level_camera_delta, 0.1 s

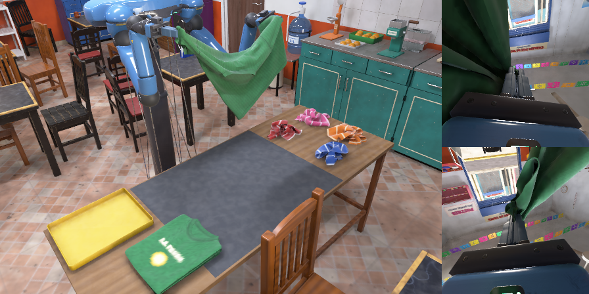R -185 348 1319, 83 3 -56, 56 2 83, 5. L 258 384 1619, 50 -19 -85, 77 -37 53, 7. Base. Camera 1981, -2 56 83, 100 3 0

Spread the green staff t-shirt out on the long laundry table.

R488511498500500500499 L480495518510502492500 B500500500
